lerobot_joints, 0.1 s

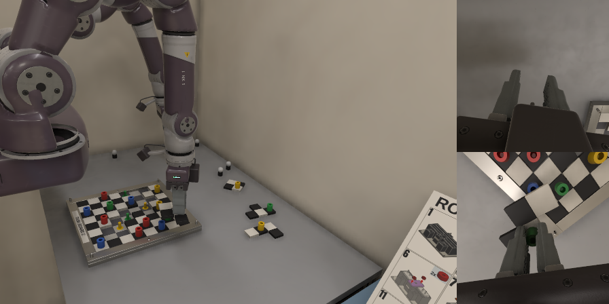R joints -5 24 47 108 2 1 36, 331 -167 92, 1 0 -100, 56 83 0, 15. L joints 11 60 -9 108 13 14 -33, 496 260 112, 14 -3 -99, -18 -98 0, 34. Torso joints 817. Base. Camera 26 -783 533, 54 75 -39, 83 -56 7
{"right_j1.pos": -4.6, "right_j2.pos": 23.9, "right_j3.pos": 46.7, "right_j4.pos": 107.8, "right_j5.pos": 2.4, "right_j6.pos": 1.2, "right_j7.pos": 36.1, "right_grip.pos": 16, "left_j1.pos": 10.8, "left_j2.pos": 59.9, "left_j3.pos": -9.4, "left_j4.pos": 108.4, "left_j5.pos": 12.6, "left_j6.pos": 14.0, "left_j7.pos": -33.1, "left_grip.pos": 36, "t1.pos": 817.3, "forward.pos": 0.0, "left.pos": 0.0, "turn_left.pos": 0.0}

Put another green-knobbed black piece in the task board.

{"right_j1.pos": -7.9, "right_j2.pos": 24.1, "right_j3.pos": 46.8, "right_j4.pos": 109.1, "right_j5.pos": 7.4, "right_j6.pos": -0.6, "right_j7.pos": 43.2, "right_grip.pos": 0, "left_j1.pos": 10.8, "left_j2.pos": 60.4, "left_j3.pos": -9.3, "left_j4.pos": 108.0, "left_j5.pos": 12.9, "left_j6.pos": 13.8, "left_j7.pos": -33.4, "left_grip.pos": 36, "t1.pos": 821.1, "forward.pos": 0.1, "left.pos": 0.0, "turn_left.pos": 0.0}
